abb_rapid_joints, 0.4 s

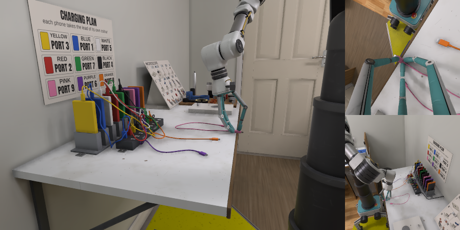R joints 64 63 -123 122 60 -59 68, 244 -294 14, -29 -1 -96, 96 1 -29, 13, tips 0 -18 199, 9 5 199, -9 6 199. Torso joints 514. Base. Camera 214 562 286, 30 -92 -25, -95 -30 -2
MoveAbsJ [63.8,62.7,-123.2,121.5,60.5,-58.7,68.1], vmax, fine, tool0;
g_MoveTo 13.4;
Set_thumb [0.0,-17.8,199.5];
Set_index [9.5,5.1,199.2];
Set_middle [-9.0,5.7,199.1];
Set_torso [513.7];
Set_base [0.0,0.0,0.0];

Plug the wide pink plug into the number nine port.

MoveAbsJ [60.0,66.0,-122.5,124.8,48.8,-57.0,74.3], vmax, fine, tool0;
g_MoveTo 13.3;
Set_thumb [0.0,-17.2,199.6];
Set_index [9.5,5.3,199.3];
